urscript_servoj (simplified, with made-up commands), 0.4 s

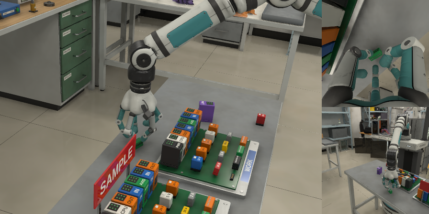R joints -27 63 63 0 54 47, 669 315 33, 0 0 -100, 94 -34 0, 37, tips 0 -23 147, 26 -9 109, 17 23 147, -16 23 147, -25 -8 108. Torso joints 712. Base. Camera 300 1332 685, 25 -85 -46, -94 -32 8
servoj([-0.4750, 1.0985, 1.0969, 0.0020, 0.9441, 0.8174])
rq_move(196)
set_thumb([0.000, -0.023, 0.147])
set_index([0.026, -0.009, 0.109])
set_middle([0.017, 0.023, 0.147])
set_ring([-0.016, 0.023, 0.147])
set_little([-0.025, -0.008, 0.108])
set_torso([0.712])
set_base([0.000, 0.000, 0.0000])

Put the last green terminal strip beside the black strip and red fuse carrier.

servoj([-0.4730, 1.1355, 1.0828, 0.0022, 0.9214, 0.8153])
rq_move(195)
set_thumb([0.000, -0.022, 0.146])
set_middle([0.016, 0.022, 0.147])
set_little([-0.026, -0.008, 0.109])
set_base([0.000, 0.000, -0.0001])
